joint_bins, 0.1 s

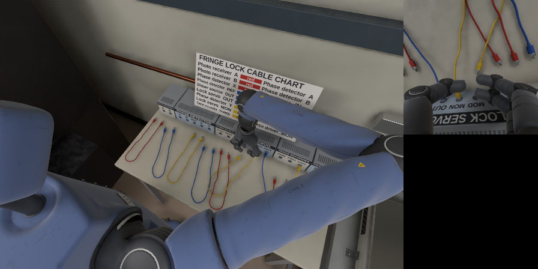R joints 108 45 -119 121 -74 0 86, 644 -275 75, 1 -8 -100, 23 97 -7, 17, tips 0 -20 158, 15 19 160, -15 19 160. Torso joints 747. Base. Camera 135 -369 1001, 45 31 -84, 47 -88 -7

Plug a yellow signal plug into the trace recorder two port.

126 130 130 129 131 129 138 28 128 128 128 128 128 128 128 128 128 128 128 128 128
